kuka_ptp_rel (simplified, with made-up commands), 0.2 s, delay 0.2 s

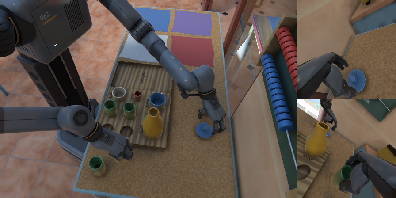R joints 76 93 -112 134 22 -37 85, 489 -236 131, -1 0 -100, 98 18 -1, 43, tips 17 17 123, 26 77 125, 6 75 125, -13 42 57. L joints 46 13 -32 60 28 -57 12, 726 65 64, -1 1 -100, -92 39 1, 69, tips 17 -4 124, 27 -89 125, 6 -89 125, -13 -40 66. Torso joints 698. Base. Camera 719 -433 836, -29 51 -81, 87 49 0

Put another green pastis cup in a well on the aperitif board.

R: PTP_REL {A1 -0.97, A2 -4.74, A3 1.51, A4 2.29, A5 -0.20, A6 -9.88, A7 8.22}
R: GRIP(28.8)
L: PTP_REL {A1 0.02, A2 0.00, A3 0.01, A4 -0.06, A5 0.03, A6 0.03, A7 -0.03}
L: GRIP(68.9)
